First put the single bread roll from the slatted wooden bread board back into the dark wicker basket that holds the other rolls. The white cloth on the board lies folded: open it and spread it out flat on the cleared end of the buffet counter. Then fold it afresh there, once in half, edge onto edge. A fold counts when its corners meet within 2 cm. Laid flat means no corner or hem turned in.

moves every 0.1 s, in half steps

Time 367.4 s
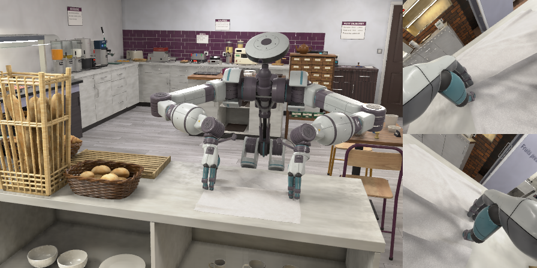C516 R512666647500600499475499403043t521527654i530591655m506589655e448604765 L596666625500600500525500597019t522460652i529422654m506420654e705605706

Rt501513497i500491498m500496498 Lt500509501i500493501m500495501
R499506498t501519496i500489498m500495499 Lt499509501i501494501
R499506498i500490498m500495499 Lt499508500i501496500m500497500
R500506500t501509498i500494499m500496500 Lt499506500i501496500
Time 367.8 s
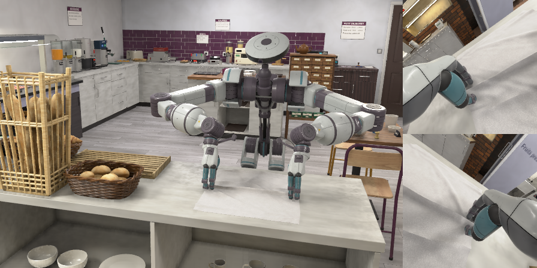C516 R512667647500600499475499403016t522544650i530578653m506583653e448604765 L596666625500600500525500597033t521469653i530416654m506415655e704605706

R500506500t500500501i500498500
R500506500t499495502i500502501 Lt500503501m500499500
Rt499494502m500500501 L500506500t501500500
R500508500t499495502 Lt501493500i499503500m500502500
Rt500495502i500503501m500500501 Lt501488498i499507499m500504499
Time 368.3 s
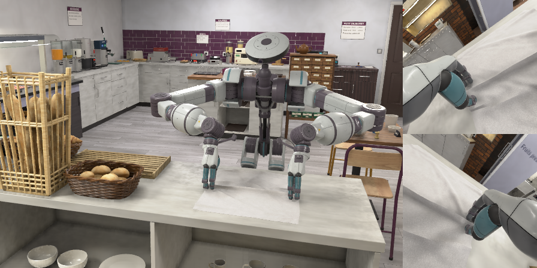C516 R512667647500600499475499403015t522543651i530577653m506580653e448604765 L596666625500600500525500597037t521471653i530413654m506414654e704605706

Lt502483497i499510498m500506499
Rt500494501i500503501m500501501 L501508497t501483496i500510498m500506499
R500508500t499491502i500504501m500503501 Lt501490498m500505499
Rt499490502i500505501 Lt500497500
